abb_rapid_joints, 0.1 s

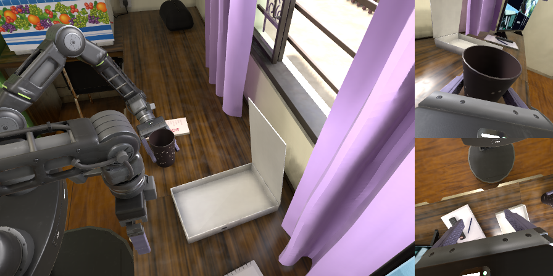R joints 0 3 13 105 -21 78 19, 434 -198 1067, 0 0 -100, 0 100 0, 110. L joints 31 45 -6 102 59 63 28, 511 207 811, 31 -85 -42, -94 -34 0, 87. Torso joints 530. Camera 505 -502 1623, 16 67 -72, 97 -23 1
T_ROB_R: MoveAbsJ [-0.1,3.1,13.5,104.9,-20.7,77.8,19.0], vmax, fine, tool0;
T_ROB_R: g_MoveTo 110.0;
T_ROB_L: MoveAbsJ [31.4,44.8,-5.7,101.7,58.6,62.6,27.7], vmax, fine, tool0;
T_ROB_L: g_MoveTo 87.3;
Set_torso [529.9];

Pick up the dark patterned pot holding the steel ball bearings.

T_ROB_R: MoveAbsJ [-0.1,3.0,13.4,105.0,-20.6,77.8,19.0], vmax, fine, tool0;
T_ROB_L: MoveAbsJ [30.9,42.1,-5.7,103.2,58.4,63.0,29.2], vmax, fine, tool0;
T_ROB_L: g_MoveTo 77.4;
